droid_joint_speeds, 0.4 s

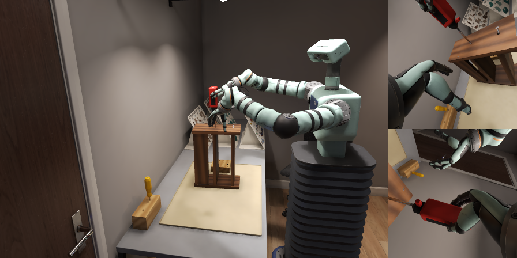R joints 90 39 -58 99 60 -73 16, 576 14 528, 84 -18 -51, 28 95 13, 33, tips -3 18 102, 18 61 105, 3 66 105. L joints 71 64 -48 96 108 -77 29, 537 195 411, 4 -4 -100, -77 64 -6, 81, tips 12 11 103, 18 -87 105, 4 -90 106. Torso joints 369. Base. Camera 358 1479 821, 22 -93 -31, -98 -21 -4

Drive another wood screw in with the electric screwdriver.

[-0.03, 0.00, -0.01, 0.01, -0.04, 0.02, 0.00, 0.77, 0.000, 0.000, 0.000, 0.000, 0.000, 0.000, 0.000, 0.000, 0.000, 0.00, -0.01, 0.00, -0.02, 0.00, 0.00, -0.01, 0.00, 0.000, 0.000, 0.000, 0.000, 0.000, 0.000, 0.000, 0.000, 0.000, 0.000, 0.000, 0.000, 0.000]
